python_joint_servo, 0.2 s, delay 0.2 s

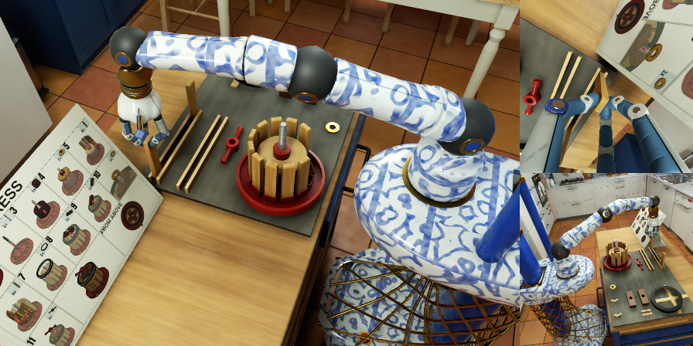R joints -24 62 -28 35 25 81 7, 696 173 150, 10 1 -100, 100 2 10, 4, tips 0 -20 146, 5 2 147, -5 2 147. Torso joints 595. Base. Camera 205 748 938, 22 -58 -79, -94 -35 0
arm.servo_j([-0.416, 1.075, -0.494, 0.616, 0.430, 1.415, 0.121])
arm.gripper.move(0.004)
arm.move_thumb(0.000, -0.020, 0.146)
arm.move_index(0.005, 0.002, 0.147)
arm.move_middle(-0.005, 0.002, 0.147)
torso.move(0.595)
base.move(0.000, 0.000, 0.000)

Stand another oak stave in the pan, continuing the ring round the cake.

arm.servo_j([-0.491, 0.896, -0.550, 0.877, 0.429, 1.362, 0.049])
arm.gripper.move(0.026)
arm.move_thumb(0.000, 0.003, 0.133)
arm.move_index(-0.026, -0.015, 0.119)
arm.move_middle(0.026, -0.015, 0.119)
